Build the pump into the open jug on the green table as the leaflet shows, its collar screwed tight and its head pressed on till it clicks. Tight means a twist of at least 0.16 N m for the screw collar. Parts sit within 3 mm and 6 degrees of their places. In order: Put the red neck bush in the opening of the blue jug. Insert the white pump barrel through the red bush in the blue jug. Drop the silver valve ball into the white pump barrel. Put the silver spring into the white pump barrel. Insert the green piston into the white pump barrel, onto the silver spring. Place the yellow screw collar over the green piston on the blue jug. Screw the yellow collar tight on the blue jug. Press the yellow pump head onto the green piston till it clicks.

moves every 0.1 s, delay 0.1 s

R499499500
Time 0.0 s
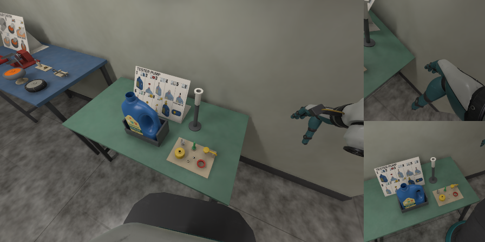C550 R609606333500600500517500599096t515488623i521606624m504606625r487607622l472604602e624524237 E511551

B500502504
B499508513
B499515526
R495497501 B498522539
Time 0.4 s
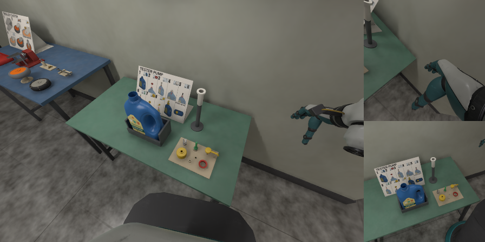C550 R608606333499600500517500599096t515488623i521606624m504606625r487607622l472604602e622524238 E511551

B497529550
B496534560
B496538567
B495541572
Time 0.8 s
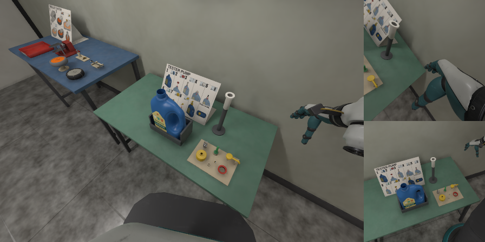C550 R608606333500600500517500599096t515488623i521606624m504606625r487607622l472604602e623524237 E511550

B495542574
B495541574
B495540572
B495538566
